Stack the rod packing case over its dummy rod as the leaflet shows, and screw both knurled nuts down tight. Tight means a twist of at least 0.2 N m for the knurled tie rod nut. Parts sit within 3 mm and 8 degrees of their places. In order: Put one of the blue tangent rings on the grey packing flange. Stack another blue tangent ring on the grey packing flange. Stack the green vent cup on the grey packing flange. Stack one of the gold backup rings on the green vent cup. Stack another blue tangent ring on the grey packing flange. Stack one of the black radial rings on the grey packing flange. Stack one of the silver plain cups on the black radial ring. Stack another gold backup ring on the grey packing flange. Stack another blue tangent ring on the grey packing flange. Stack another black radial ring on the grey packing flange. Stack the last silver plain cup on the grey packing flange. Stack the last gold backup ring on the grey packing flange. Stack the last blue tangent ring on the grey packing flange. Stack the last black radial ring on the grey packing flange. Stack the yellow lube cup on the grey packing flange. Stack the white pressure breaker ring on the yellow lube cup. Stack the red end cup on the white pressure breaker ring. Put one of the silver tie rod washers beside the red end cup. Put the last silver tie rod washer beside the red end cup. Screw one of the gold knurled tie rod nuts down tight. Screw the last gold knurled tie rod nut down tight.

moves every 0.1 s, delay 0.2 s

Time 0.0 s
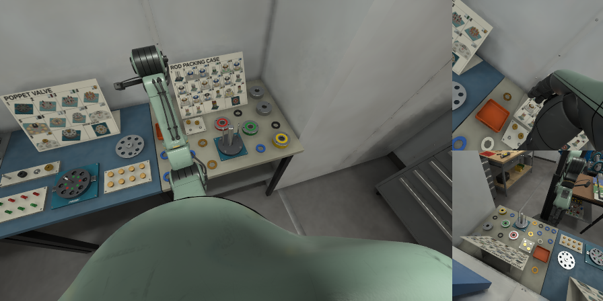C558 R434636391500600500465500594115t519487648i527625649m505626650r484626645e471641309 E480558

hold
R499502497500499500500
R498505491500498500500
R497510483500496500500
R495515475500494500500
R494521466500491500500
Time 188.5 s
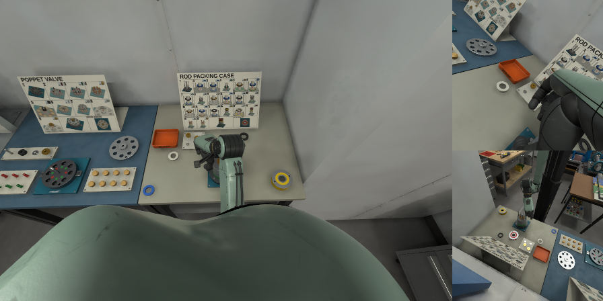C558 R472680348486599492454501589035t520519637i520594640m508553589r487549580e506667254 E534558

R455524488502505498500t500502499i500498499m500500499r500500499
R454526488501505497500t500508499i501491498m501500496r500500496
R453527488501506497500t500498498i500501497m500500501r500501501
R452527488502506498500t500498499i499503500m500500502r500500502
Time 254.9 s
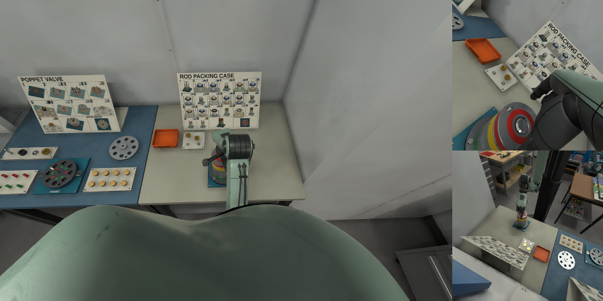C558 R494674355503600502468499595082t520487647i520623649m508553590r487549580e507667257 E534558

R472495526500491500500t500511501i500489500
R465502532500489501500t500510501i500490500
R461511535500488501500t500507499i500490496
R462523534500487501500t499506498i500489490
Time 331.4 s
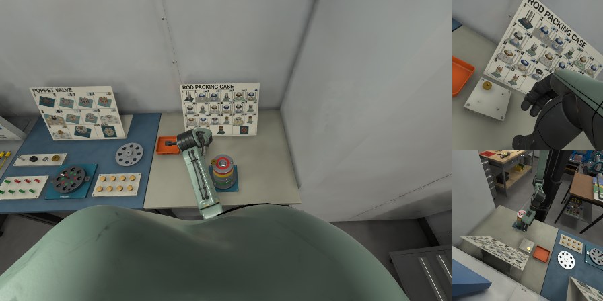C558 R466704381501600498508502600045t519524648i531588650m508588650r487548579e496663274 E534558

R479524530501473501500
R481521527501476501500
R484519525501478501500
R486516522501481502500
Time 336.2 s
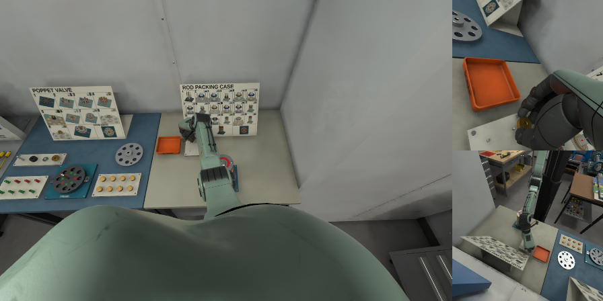C558 R448722408500600500433500574017t520536648i531571650m507573649r486551567e492643308 E534558

R504496497500499500500
R508492492500498500500
R516486484500496500500
R523480478500495500500
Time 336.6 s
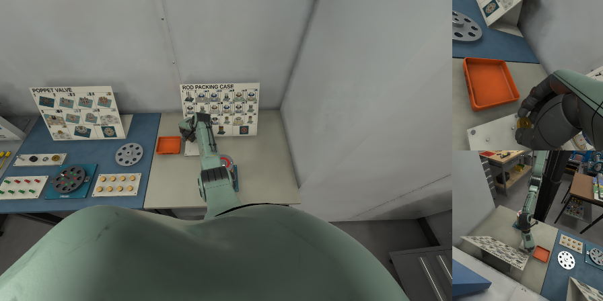C558 R449721407500600500432500573017t520536648i531571650m507573649r486551567e493645305 E534558

R528476474499494500500
R530473471499493500500
R532472470499492500500
R534471469499492500500
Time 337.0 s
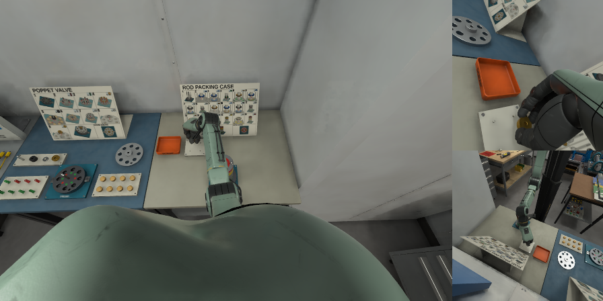C558 R458713399500600501427500569017t520536648i531571650m507573649r486551567e498652297 E534558

R534470468498492500500
R533470467498492500500
R534472467498492499500
R535474467498492499500
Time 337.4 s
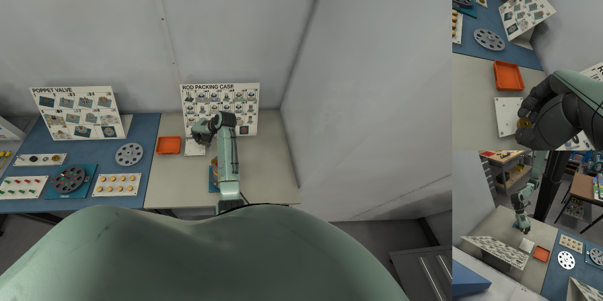C558 R474698384500600501419499559017t520536648i531571650m507573649r486551567e506659284 E534558

R536477467498492500500
R537481466499492500500
R537488467499493500500
R534495469498493499500
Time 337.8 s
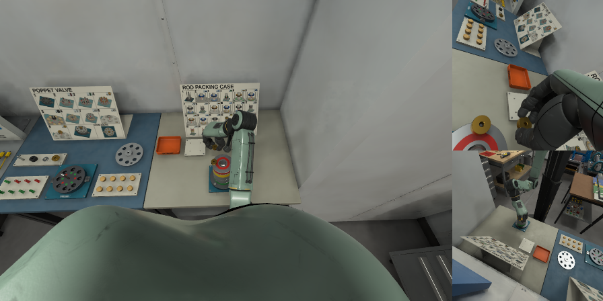C558 R490687369500600501413499549017t520536648i531571650m507573649r486551567e511662277 E534558

R526501475498494499500
R519506483498496500500
R511507491
R504505497499499499500
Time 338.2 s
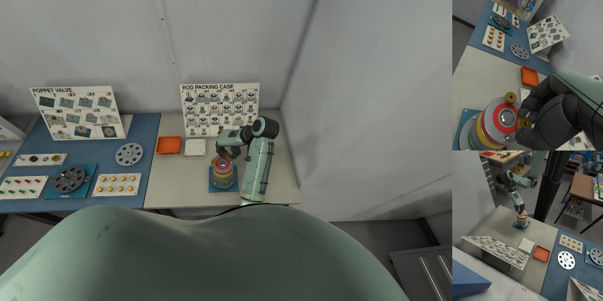C558 R503686357500600501409499541017t520536648i531571650m507573649r486551567e514664272 E534558

hold
hold
R500500499
Ri497486495r500501500
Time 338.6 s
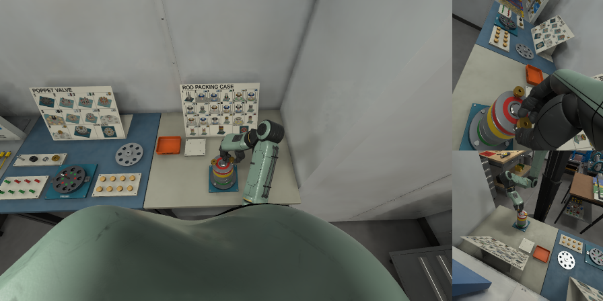C558 R505687355500600500408500539017t520536648i531571650m507573649r486551567e515664271 E534558

R500500500
hold
R500501500
R500504500
R500506499
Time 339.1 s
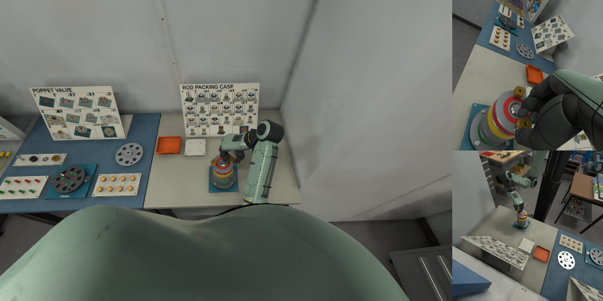C558 R505688355500600500408500539017t520536648i531570650m507572649r486552567e514664271 E534558

R500505499
R501503500500504500500
R500502501500513500500
R500500501500524500500
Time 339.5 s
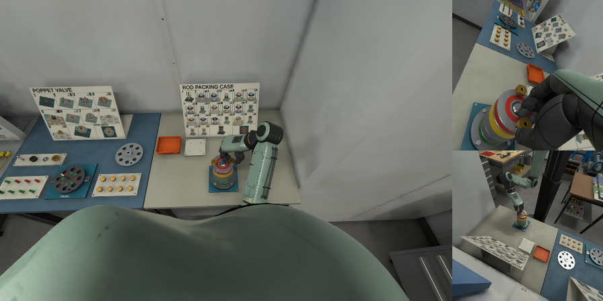C558 R505690355500600500408500540017t520536648i531570650m507572649r486552567e514664270 E534558

R500500500500535500500t501523493i497487495m500490496
R500501500501540500500
R500501501501539500500
R501501501500537500500
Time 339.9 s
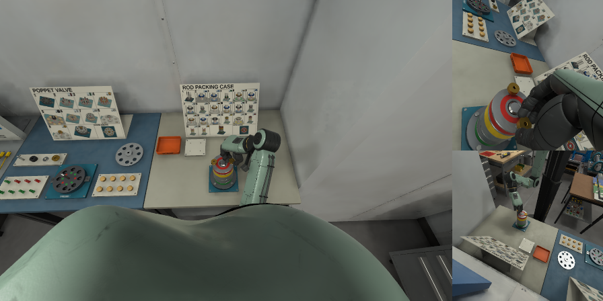C558 R505690355500600499427501569017t519535648i531570650m508572649r486552567e512666262 E534558

R501501501500535499500
R501500501501533499500
R501500500501529499500
R501500500501517500500
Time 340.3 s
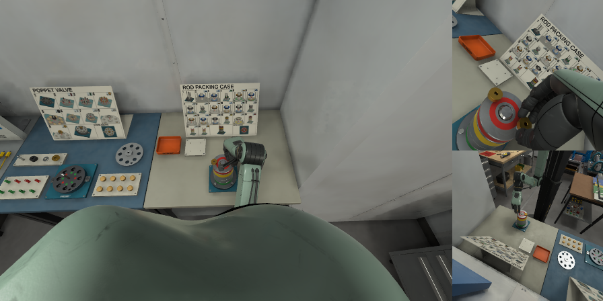C558 R505690356500600499482501598017t519535648i531570650m508572650r486552567e508668248 E534558

R501500500500505500500
hold
hold
R500501500500500500500t502517496i498491497m500492497
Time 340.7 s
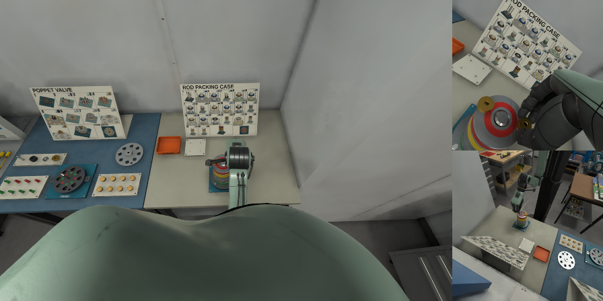C558 R505690355500600500504500600017t519535648i531570650m508573650r486552567e507668247 E534558

R499502498t501505499i499497499m500498499
R493504490t500499500i500501500m500501500
R489506482
R503507482t500497500i500500499m500497499
